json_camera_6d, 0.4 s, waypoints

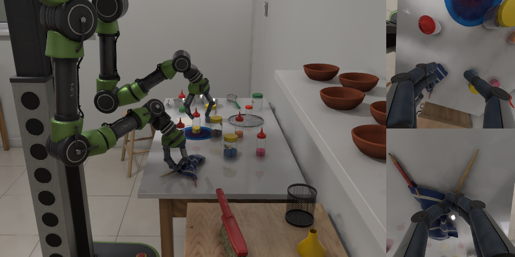R -63 143 1524, 7 90 42, -97 -3 24, 0, tips 0 -4 145, 12 -1 146, -12 4 148. L 25 -59 1679, 1 96 29, 96 -10 27, 50, tips 0 34 145, 12 -33 147, -12 -33 146. Base. Camera 728, -1 -93 -37
{"right": {"position": [-0.063, 0.143, 1.524], "rotation": [-0.229, 0.426, -0.875, -0.971, -0.032, 0.239], "gripper": 0.000, "thumb": [0.000, -0.004, 0.145], "index": [0.012, -0.001, 0.146], "middle": [-0.012, 0.004, 0.148]}, "left": {"position": [0.025, -0.059, 1.679], "rotation": [-0.285, -0.275, 0.918, 0.958, -0.095, 0.269], "gripper": 0.050, "thumb": [0.000, 0.034, 0.145], "index": [0.012, -0.033, 0.147], "middle": [-0.012, -0.033, 0.146]}, "base": [0.000, 0.000, 0.000]}

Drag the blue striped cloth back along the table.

{"right": {"position": [-0.063, 0.143, 1.524], "rotation": [-0.229, 0.426, -0.875, -0.971, -0.032, 0.238], "gripper": 0.020, "thumb": [0.000, -0.021, 0.145], "index": [0.012, 0.018, 0.146], "middle": [-0.012, 0.019, 0.147]}, "left": {"position": [0.025, -0.059, 1.679], "rotation": [-0.287, -0.275, 0.918, 0.958, -0.097, 0.271], "gripper": 0.050, "thumb": [0.000, 0.034, 0.145], "index": [0.012, -0.033, 0.147], "middle": [-0.012, -0.033, 0.147]}, "base": [0.000, 0.000, 0.000]}
